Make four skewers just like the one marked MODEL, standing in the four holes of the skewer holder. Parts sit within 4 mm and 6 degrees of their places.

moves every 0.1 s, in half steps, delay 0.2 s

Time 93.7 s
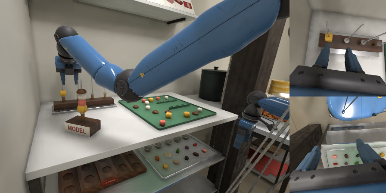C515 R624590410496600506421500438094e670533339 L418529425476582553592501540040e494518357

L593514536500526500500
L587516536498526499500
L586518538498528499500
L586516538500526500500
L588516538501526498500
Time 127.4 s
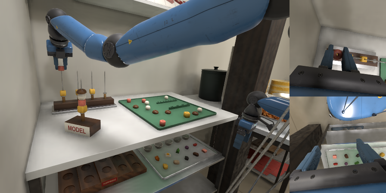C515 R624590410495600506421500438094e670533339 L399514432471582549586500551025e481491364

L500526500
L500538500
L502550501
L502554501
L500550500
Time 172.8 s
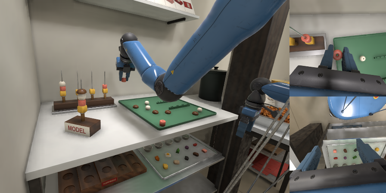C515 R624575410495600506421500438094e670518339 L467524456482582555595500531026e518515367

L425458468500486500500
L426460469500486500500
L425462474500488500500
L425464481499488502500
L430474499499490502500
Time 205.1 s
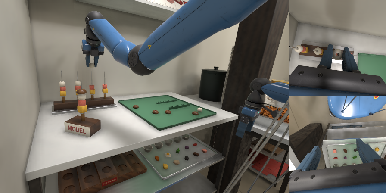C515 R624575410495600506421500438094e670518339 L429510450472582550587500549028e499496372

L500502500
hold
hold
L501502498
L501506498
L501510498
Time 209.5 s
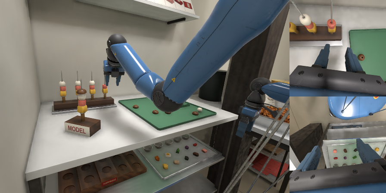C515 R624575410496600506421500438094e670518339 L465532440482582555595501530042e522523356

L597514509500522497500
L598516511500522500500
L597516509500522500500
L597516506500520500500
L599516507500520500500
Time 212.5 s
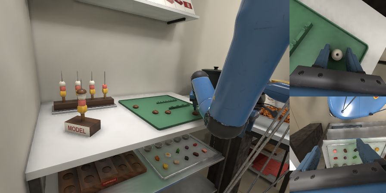C515 R624575410495600506421500438094e670518339 L584562450532582548583500444042e557534345

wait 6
L500498500500500500496
hold
hold
hold
L500494500
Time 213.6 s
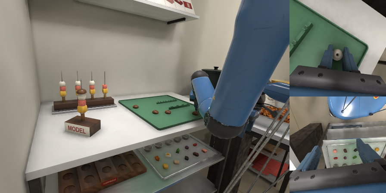C515 R624575410495600506421500438094e670518339 L584562450532582548583500444027e557534345

L500488497
L500476497
L496464499
L476454501500494500500
L452452501498488499500
L428456502498484499500
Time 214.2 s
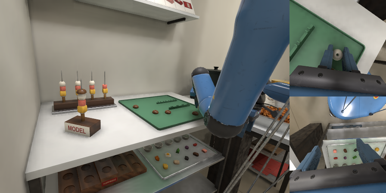C515 R624575410495600506421500438094e670518339 L583556450532582548583500444027e557533346

L414462503500482500500
L408466504500480500500
L407466502499478502500
L407468502499478502500
L408470504500480500500
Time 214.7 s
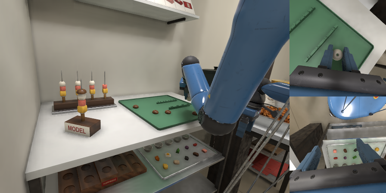C515 R624575410495600506421500438094e670518339 L562545450524582553591499459027e552533349

L407470502502480501500
L406468500500478503500
L408468501499478502500
L409466502500480500500
L408468501500480500500
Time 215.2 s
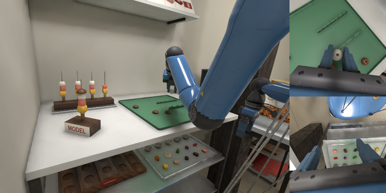C515 R624575410495600506421500438094e670518339 L536536451513582556598500478027e545531353

L406470500500478500500
L405470501500478500500
L404468503499480502500
L402466501499480502500
L402466501500478500500
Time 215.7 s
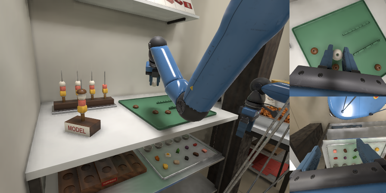C515 R624575410495600506421500438094e670518339 L510528451502582558600499498027e535526359

L405468501502478501500
L408468501502478501500
L409466499500480500500
L408466498499480502500
L405468498499478502500
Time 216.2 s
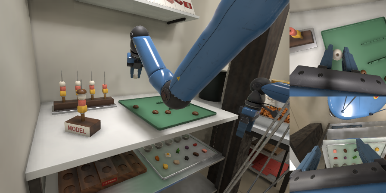C515 R624575410495600506421500438094e670518339 L483519451490582557598499518027e523518366

L405470501500478500500
L407472505502480501500
L409472509502482501500
L421480520502486501500
L437490531500490500500
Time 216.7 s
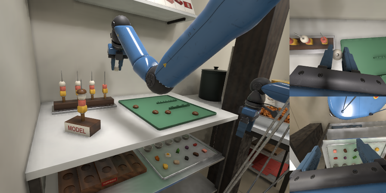C515 R624575410495600506421500438094e670518339 L457511451480582553593500536027e510507371

L459502533
L476508529500498503500
L489512519
L498510509
L502506501
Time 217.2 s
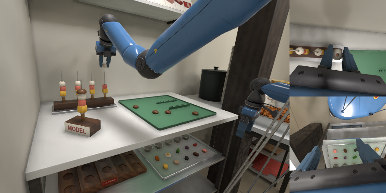C515 R624575410496600506421500438094e670518339 L444510459476582552591500542027e505499375

L503502500
hold
hold
L503502500
L503504500
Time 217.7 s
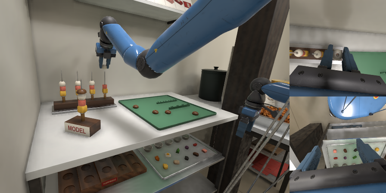C515 R624575410495600506421500438094e670518339 L444511459476582552591500542027e506499375

L501508498
L501512498
L501514498
L502514501
L502520501
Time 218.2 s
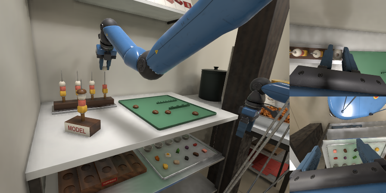C515 R624575410495600506421500438094e670518339 L444514459476582552591500542027e506501374

L500528500
L501540498
L500548500
L500546500
L500540500
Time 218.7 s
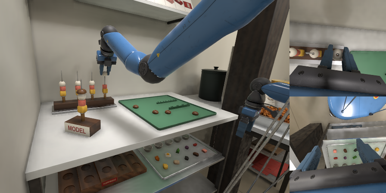C515 R624575410495600506421500438094e670518339 L444523459476582552591500542027e508504373

L500530500
L500524500
L500518500
L501512498
hold
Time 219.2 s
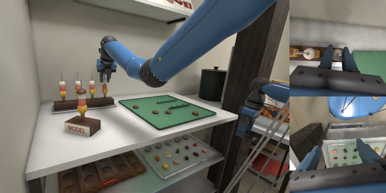C515 R624575410495600506421500438094e670518339 L444532459476582552591500542027e509506371

L500500500
hold
hold
L500500500500500500519
hold
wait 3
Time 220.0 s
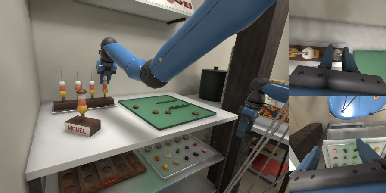C515 R624575410495600506421500438094e670518339 L444532459476582552591500542027e510507371

hold
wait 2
L502498494
L505496488
L508492481
L513490472
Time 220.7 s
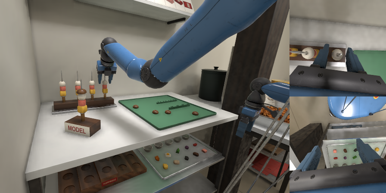C515 R624575410495600506421500438094e670518339 L445532458476582552591500542046e510508370

L518490463
L528490458500502500500
L547506466498508499500
L565526482498516499500
L577540499500520500500
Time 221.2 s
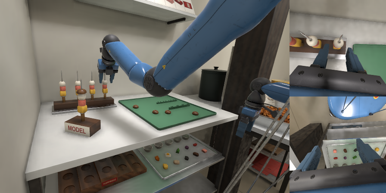C515 R624575410496600506421500438094e670518339 L450530449476582553591500541046e515515364

L579544509500522500500
L579546512500522500500
L580546510501522498500
L583544510501524498500
L583542510500524500500
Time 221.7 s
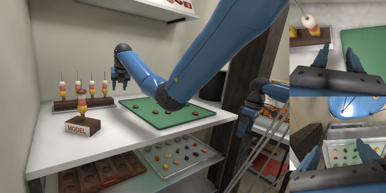C515 R624575410495600506421500438094e670518339 L472541450487582556597500523046e526524358

L575544511500520500500
L560544509500516500500
L536544504498510499500
L513542500
L503538500
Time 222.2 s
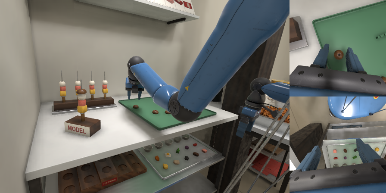C515 R624575410495600506421500438094e670518339 L491553453497582557600500504046e533528354

L500532500
L500522500
L498514499
hold
hold
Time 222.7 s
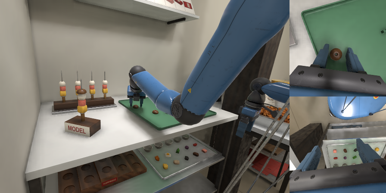C515 R624575410495600506421500438094e670518339 L492562453498582557600500504046e534529352

hold
L498502499500500500484
L497504500
hold
hold
hold
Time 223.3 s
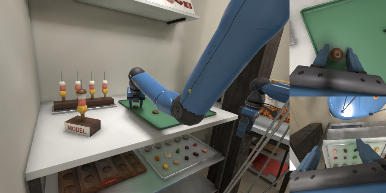C515 R624575410495600506421500438094e670518339 L491563453498582557600500504035e534529352

hold
L500500500500500500493
L500500500500500500504
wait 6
L500496500
L499488502
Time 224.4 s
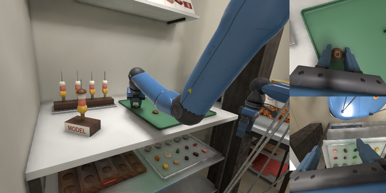C515 R624575410495600506421500438094e670518339 L491563453498582557600500504034e534529352

L499474502
L496460499
L486446498500498500500
L473436498500494500500
L459430496500488500500
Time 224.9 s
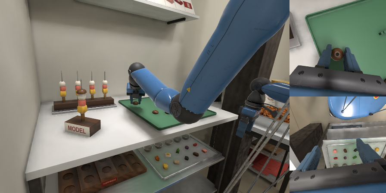C515 R624575410495600506421500438094e670518339 L490555453498582557600500505034e533528354

L447428497500484500500
L439428498500482500500
L436430498500482500500
L436430498500482500500
L437430497500482500500
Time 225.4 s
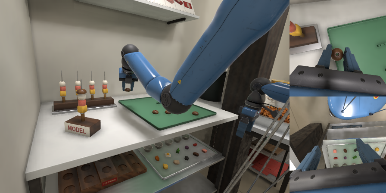C515 R624575410495600506421500438094e670518339 L475535452489582556598500519033e524522361

L436428496500482500500
L434428494499482502500
L435430500499482502500
L435436508500482500500
L442454522500486500500
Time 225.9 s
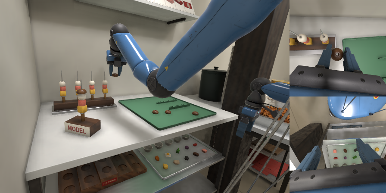C515 R624575410495600506421500438094e670518339 L457516451480582553593500535033e513511369

L449474530502492501500
L463494532502496501500
L477508528
L489512517
L498510506
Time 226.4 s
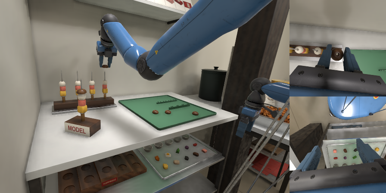C515 R624575410495600506421500438094e670518339 L445510458476582552591500542033e506500375

L500506500
hold
L500500500
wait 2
L501502498
L501506498
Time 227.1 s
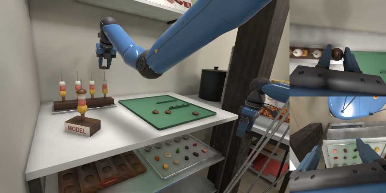C515 R624575410495600506421500438094e670518339 L444512459476582552591500542033e506500375

L500508500
L500512500
L501514498
L500516500
L502520501
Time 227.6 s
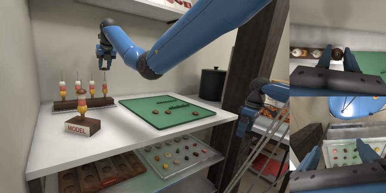C515 R624575410495600506421500438094e670518339 L444514459476582552591500542033e506501374

L503526500
L500532500
L497534500
L498532499
L500526500
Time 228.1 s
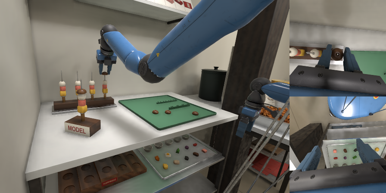C515 R624575410495600506421500438094e670518339 L444521459476582552591500542033e508504373

L500518500
L500510500
L501506498
hold
hold
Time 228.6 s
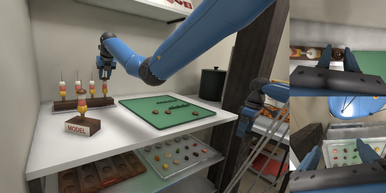C515 R624575410495600506421500438094e670518339 L444527459476582552591500542033e509505372

L500498500
hold
hold
L500500500500500500514
L500500500500500500513
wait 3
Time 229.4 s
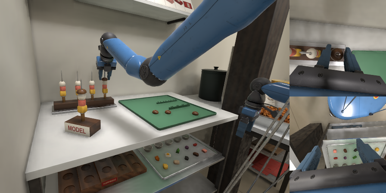C515 R624575410495600506421500438094e670518339 L444527459476582552591500542047e509505372

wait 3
L502498494
L505496488
L510492479
L516490472
L521486460
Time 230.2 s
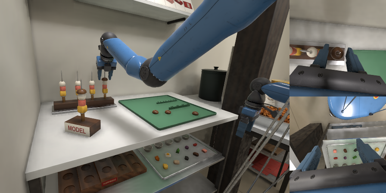C515 R624575410495600506421500438094e670518339 L445527457476582552591500542046e509507370

L530486452500502500500
L552500457500508500500
L575518464498514499500
L587530474498520499500
L592536483500522500500
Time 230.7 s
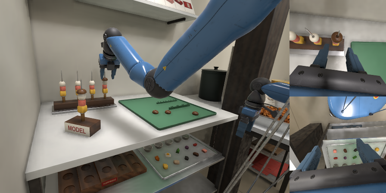C515 R624575410496600506421500438094e670518339 L455525446478582553592500539046e516517362

L591540488500522500500
L591542488500522500500
L591540485500522500500
L591540485498522499500
L588540485498522499500
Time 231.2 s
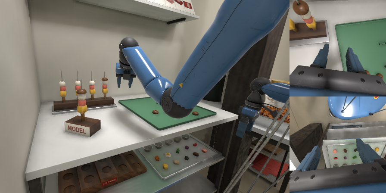C515 R624575410496600506421500438094e670518339 L480535442488582557598500520046e530528352

L588540485501522498500
L590540487501522498500
L590538487500522500500
L584536487500520500500
L573538488498518499500
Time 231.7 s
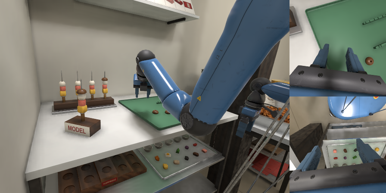C515 R624575410496600506421500438094e670518339 L505546438501582558600500499046e542534341

L548542493498512499500
L523544498
L508542499
L503534500
L500522500
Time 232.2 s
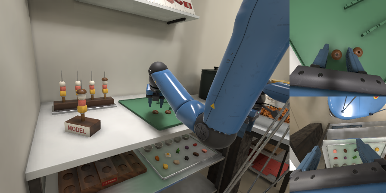C515 R624575410495600506421500438094e670518339 L519558436507582557599500488046e548536334

L498514499
hold
L500502500
hold
hold
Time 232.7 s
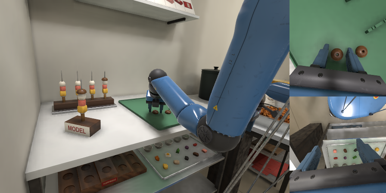C515 R624575410495600506421500438094e670518339 L519562436507582557599500488046e548536333

L501500498500500500483
L501502498
hold
hold
hold
hold
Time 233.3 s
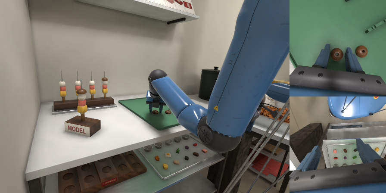C515 R624575410495600506421500438094e670518339 L519563436507582557599500488035e548536333

hold
L498500499500500500493
L498500499500500500504
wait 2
L500496500
L500488500
L500474500
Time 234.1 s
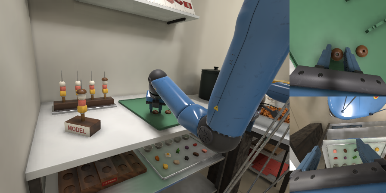C515 R624575410495600506421500438094e670518339 L519563436507582557599500488035e548536333

L496464502
L480452502500496500500
L461446503500492500500
L438446505500486500500
L423448508500482500500
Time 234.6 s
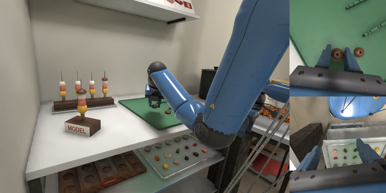C515 R624575410495600506421500438094e670518339 L514552436505582557600500491035e545535337

L413450508500482500500
L411452506500482500500
L414454506500480500500
L417456506500480500500
L420454506499480502500
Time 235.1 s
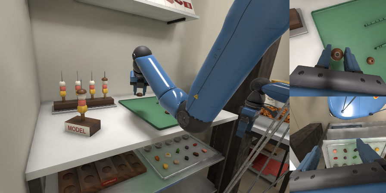C515 R624575410495600506421500438094e670518339 L491538438496582557600499508035e534530348

L418452504499480502500
L415452505502482501500
L414454506502482501500
L414452506500480500500
L414450506500480500500
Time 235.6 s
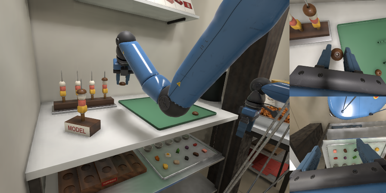C515 R624575410495600506421500438094e670518339 L468526439485582556597500526035e521522357

L414452506499482502500
L413452508499482502500
L414458512500480500500
L418464517502482501500
L428474523502488501500
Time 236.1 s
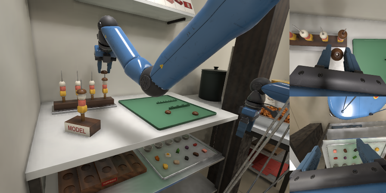C515 R624575410495600506421500438094e670518339 L444513441476582552590499543035e507509365

L443486530502492501500
L462498533
L476506529
L489510519
L498510509
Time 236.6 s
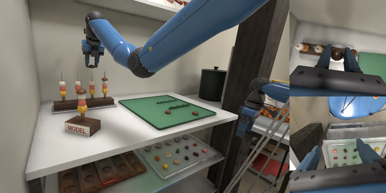C515 R624575410495600506421500438094e670518339 L430510449472582550587499549035e499497371

L500508503
hold
L501500498
hold
hold
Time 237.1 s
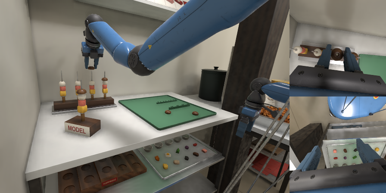C515 R624575410495600506421500438094e670518339 L429512450472582551587500549035e499497371

L502502501
L502504501
L502508501
L500512500
L500514500
L500514500
